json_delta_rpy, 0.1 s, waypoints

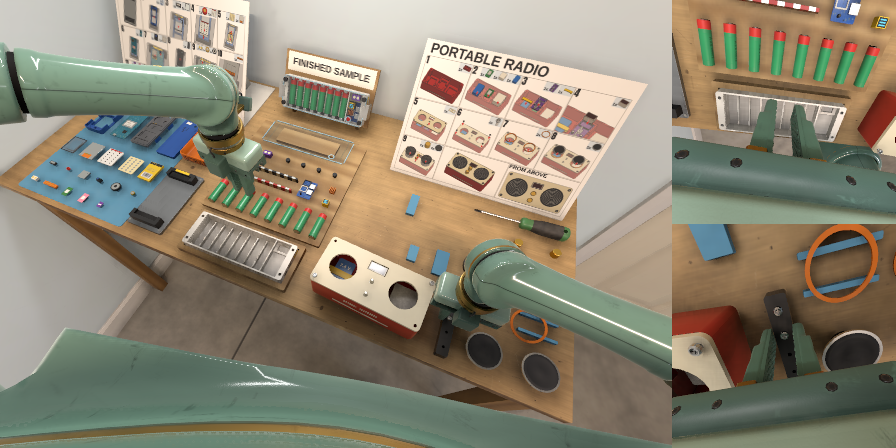R 314 -175 30, 0 1 -100, -22 -98 -1, 21. L 467 260 139, 0 0 -100, -30 -95 0, 18. Base. Camera 109 12 638, 52 9 -85, 17 -98 0

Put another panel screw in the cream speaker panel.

{"right": {"position": {"x": 0.0, "y": -0.1, "z": -0.3}, "rotation": {"roll": 0.1, "pitch": -0.3, "yaw": -0.8}, "grip": 0.00}, "left": {"position": {"x": -0.3, "y": -0.4, "z": -0.2}, "rotation": {"roll": 0.1, "pitch": -0.1, "yaw": 0.0}}, "base": {"forward": 0.0, "left": -0.1, "turn_left": 0.0}}
